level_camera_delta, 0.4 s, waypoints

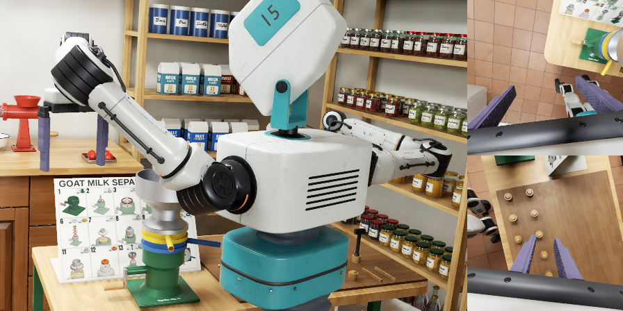R 240 483 1817, -30 95 2, -6 -3 100, 38. L -335 321 1370, 0 100 0, 72 0 69, 128. Base. Camera 1530, 2 20 98, 100 -8 0

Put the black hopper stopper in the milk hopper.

R618548578501479492500 L500500500500500500500 B500500500
